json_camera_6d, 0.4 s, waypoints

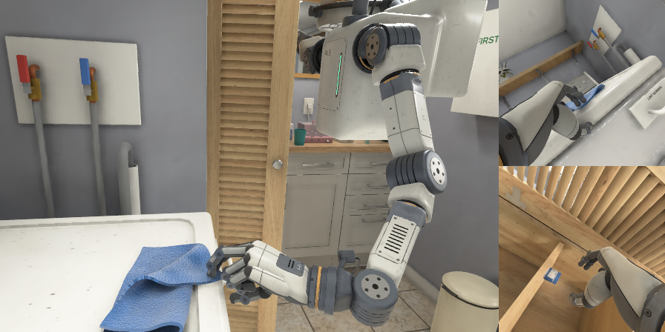R -147 -220 1109, -98 12 -13, 16 27 -95, 59, tips 15 10 124, 24 84 126, 6 83 125, -10 40 66, -22 39 59. L -37 192 502, -78 51 37, 57 82 5, 42, tips 15 -19 124, 23 -76 126, 6 -76 125, -10 -40 66, -21 -39 60. Camera 1256, 4 -96 -26
{"right": {"position": [-0.147, -0.220, 1.109], "rotation": [0.079, 0.954, 0.288, 0.158, 0.273, -0.949], "gripper": 0.059, "thumb": [0.015, 0.010, 0.124], "index": [0.024, 0.084, 0.126], "middle": [0.006, 0.083, 0.125], "ring": [-0.010, 0.040, 0.066], "little": [-0.022, 0.039, 0.059]}, "left": {"position": [-0.037, 0.192, 0.502], "rotation": [0.279, -0.245, 0.928, 0.567, 0.823, 0.047], "gripper": 0.042, "thumb": [0.015, -0.019, 0.124], "index": [0.023, -0.076, 0.126], "middle": [0.006, -0.076, 0.125], "ring": [-0.010, -0.040, 0.066], "little": [-0.021, -0.039, 0.060]}}

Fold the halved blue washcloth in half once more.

{"right": {"position": [-0.147, -0.220, 1.109], "rotation": [0.079, 0.954, 0.288, 0.158, 0.273, -0.949], "gripper": 0.059, "thumb": [0.015, 0.009, 0.125], "index": [0.024, 0.083, 0.126], "middle": [0.006, 0.084, 0.125], "ring": [-0.010, 0.040, 0.066], "little": [-0.021, 0.039, 0.059]}, "left": {"position": [-0.027, 0.196, 0.501], "rotation": [0.280, -0.245, 0.928, 0.511, 0.857, 0.072], "gripper": 0.041, "thumb": [0.015, -0.019, 0.125], "index": [0.023, -0.075, 0.125], "middle": [0.006, -0.075, 0.125], "ring": [-0.010, -0.040, 0.066], "little": [-0.021, -0.040, 0.059]}}
